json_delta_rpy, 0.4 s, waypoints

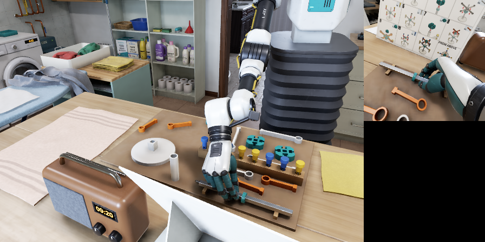R 686 -247 35, 17 38 -91, 96 -25 8, 10, tips 15 34 125, 24 59 126, 6 59 125, -10 40 66, -21 39 60. Base. Camera 1229 -232 553, -84 -23 -49, -24 97 -4

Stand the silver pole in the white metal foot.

{"arm": {"position": {"x": 0.1, "y": 0.1, "z": -0.3}, "grip": 0.00, "thumb": {"thumb_x": 1.5, "thumb_y": 18.4, "thumb_z": -6.9}, "index": {"index_x": -1.9, "index_y": -8.9, "index_z": -3.4}, "middle": {"middle_x": -0.1, "middle_y": -7.2, "middle_z": -3.5}, "ring": {"ring_x": 0.0, "ring_y": 0.0, "ring_z": -3.0}, "little": {"little_x": 1.0, "little_y": 0.0, "little_z": -3.0}}, "base": {"forward": 0.1, "left": 0.1, "turn_left": 0.0}}
